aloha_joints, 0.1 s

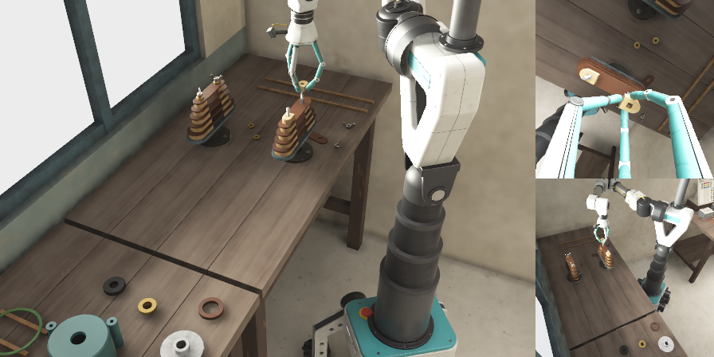R joints 79 115 -74 135 -84 89 -32, 222 -418 207, 1 -1 -100, -61 -79 0, 21, tips 0 -12 198, 17 8 199, -17 9 199. Torso joints 370. Base. Camera 546 1008 1051, -12 -77 -63, -98 17 -3
[1.377, 2.014, -1.288, 2.348, -1.461, 1.560, -0.567, 0.12, 0.000, -0.012, 0.198, 0.017, 0.008, 0.199, -0.017, 0.009, 0.199, 0.370, 0.000, 0.000, 0.000]

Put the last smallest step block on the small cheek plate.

[1.371, 2.002, -1.286, 2.349, -1.468, 1.565, -0.546, 0.04, 0.000, -0.011, 0.198, 0.010, 0.006, 0.197, -0.010, 0.007, 0.198, 0.370, 0.000, 0.000, 0.000]
